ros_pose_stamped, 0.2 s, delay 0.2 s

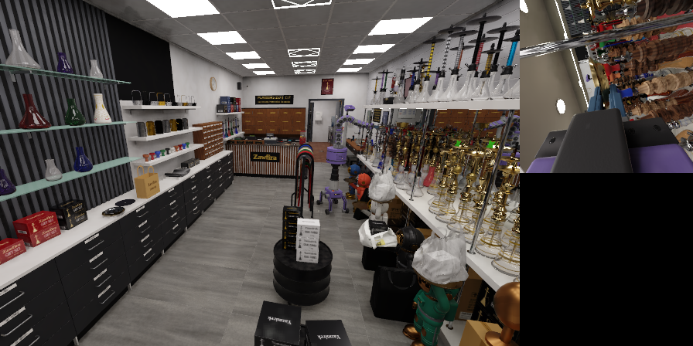R 344 501 695, 53 84 -13, -7 -11 -99, 15. Base. Camera 3791 -1864 1003, -95 12 -27, 13 99 -1
pose: {position: {x: 0.3438, y: 0.5008, z: 0.6951}, orientation: {x: -0.724, y: 0.207, z: -0.182, w: 0.633}}
gripper: {position: 0.0150}
base: {forward: 0.0000, left: 0.0000, turn_left: 0.000}

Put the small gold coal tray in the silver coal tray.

pose: {position: {x: 0.3375, y: 0.4937, z: 0.6956}, orientation: {x: -0.725, y: 0.206, z: -0.181, w: 0.632}}
gripper: {position: 0.0001}
base: {forward: 0.0001, left: 0.0001, turn_left: 0.000}
